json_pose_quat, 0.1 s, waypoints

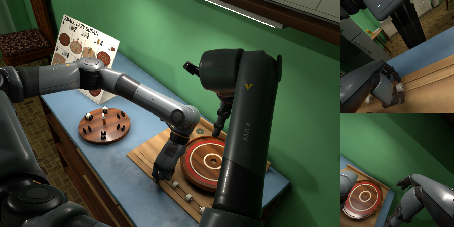R 556 -242 337, 0 0 -100, 100 0 0, 96, tips 17 -13 122, 29 106 123, 6 107 125, -18 107 121. L 464 -86 26, 0 0 -100, 93 37 0, 18, tips 17 -23 123, 26 -70 125, 6 -44 75, -13 -40 66. Base. Camera 126 -526 776, 47 59 -65, 80 -60 4
{"right": {"position": [0.556, -0.242, 0.337], "rotation": [0.000, -0.707, -0.707, 0.000], "gripper": 0.096, "thumb": [0.017, -0.013, 0.122], "index": [0.029, 0.106, 0.123], "middle": [0.006, 0.107, 0.125], "ring": [-0.018, 0.107, 0.121]}, "left": {"position": [0.464, -0.086, 0.026], "rotation": [0.001, -0.560, -0.828, 0.000], "gripper": 0.018, "thumb": [0.017, -0.023, 0.123], "index": [0.026, -0.070, 0.125], "middle": [0.006, -0.044, 0.075], "ring": [-0.013, -0.040, 0.066]}, "base": [0.000, 0.000, 0.000]}

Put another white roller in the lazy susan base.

{"right": {"position": [0.556, -0.242, 0.338]}, "left": {"position": [0.464, -0.086, 0.025], "rotation": [-0.001, -0.559, -0.829, -0.001], "gripper": 0.013, "thumb": [0.017, -0.026, 0.123], "index": [0.026, -0.065, 0.125], "middle": [0.006, -0.044, 0.074]}, "base": [0.001, 0.000, 0.000]}
